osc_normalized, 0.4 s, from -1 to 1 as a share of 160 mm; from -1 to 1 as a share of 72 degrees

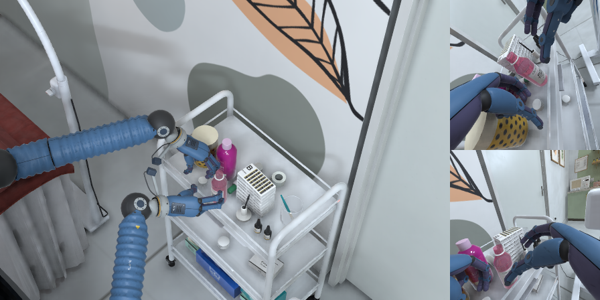R 808 9 845, 84 14 -52, 27 -95 18, 75, tips 15 -3 142, 24 86 142, 7 86 142, -9 32 70. L 875 115 775, 6 0 -100, -57 82 -3, 54, tips 15 -7 144, 24 -76 142, 6 -76 142, -9 -31 71. Camera -32 -867 2623, 44 42 -79, 70 -72 1

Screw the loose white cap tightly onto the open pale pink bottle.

[-0.013, 0.047, -0.042, 0.069, -0.027, -0.077, -0.35, 0.003, -0.014, 0.001, 0.000, 0.010, 0.000, 0.000, 0.011, 0.000, 0.000, 0.000, 0.000, 0.000, 0.000, 0.000, 0.000, 0.000, 0.000, 0.08, 0.000, 0.000, 0.000, 0.000, 0.000, 0.000, 0.000, 0.000, 0.000, 0.000, 0.000, 0.000]
